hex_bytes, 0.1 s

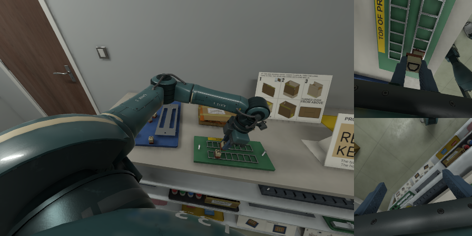R 429 219 -116, 0 100 0, -72 0 70, 110. L 209 406 337, -17 97 15, -15 12 -98, 24. Base. Head 44 38. Camera 1367, 0 61 79, 100 0 0

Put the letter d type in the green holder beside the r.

80080080080080080000083181B8108007F5800E70800800800800800
